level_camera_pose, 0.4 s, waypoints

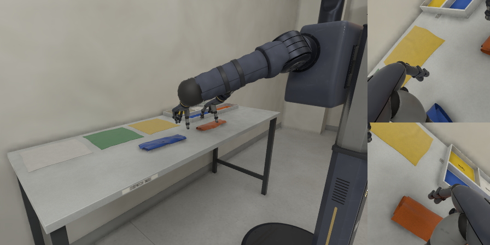R 158 337 1206, -2 100 2, -69 -3 72, 96, tips 18 -10 124, 24 106 124, 6 107 126, -11 40 70, -22 39 62. L -6 336 1087, -1 100 2, 47 2 -88, 96, tips 15 12 123, 24 -106 124, 7 -106 125, -10 -40 67, -21 -39 59. Base. Camera 1211, 0 29 96, 100 0 0
R539584552498600502431497572096t500500500i500500500m500500500r500500500l500500500 L498584522499600502547502412096t500500500i500500500m500500500r500500500l500500500 B500500500

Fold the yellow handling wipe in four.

Rt497498499i500499500r501500496l501500499 B534501524
